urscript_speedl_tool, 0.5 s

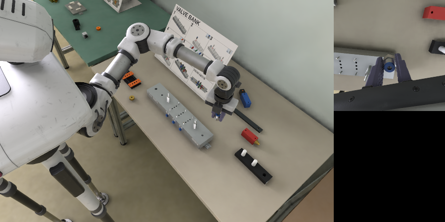R 206 817 577, 2 100 1, 84 -1 -54, 24. Base. Camera 937, 0 80 60, 100 0 0

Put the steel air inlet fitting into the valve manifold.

speedl(in_tool([0.062, -0.235, 0.011, 0.00, 0.00, -0.23]), a=5)
rq_move(254)
set_base([0.000, 0.000, 0.000])
